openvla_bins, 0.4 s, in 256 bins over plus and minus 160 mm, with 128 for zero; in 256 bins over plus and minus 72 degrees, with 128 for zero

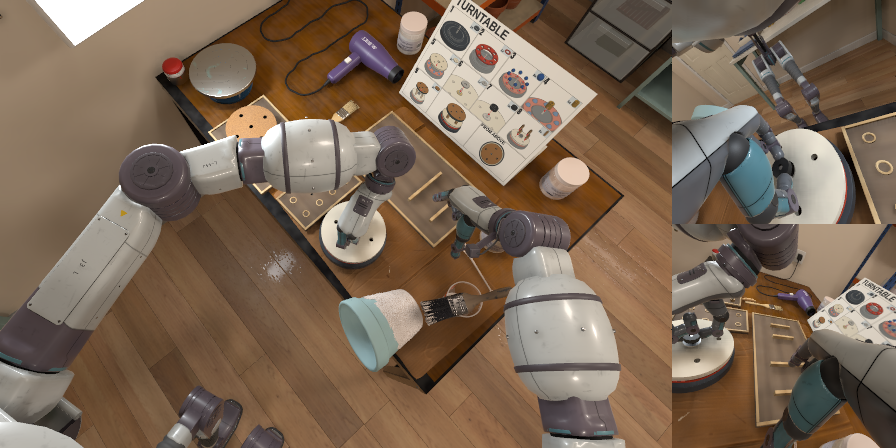R 261 0 877, -16 37 91, -21 -92 34, 85, tips 21 -14 152, 21 130 153, 9 54 93. L 45 17 929, 2 34 94, 47 -83 29, 12, tips 25 -35 133, 26 -78 136, 9 -56 78. Base. Camera 1695, -1 -34 -94

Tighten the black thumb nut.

128 128 128 128 128 128 182 128 128 128 128 128 128 128 128 128 128 128 128 128 130 133 29 128 136 131 127 120 131 128 128 128 128 128 128
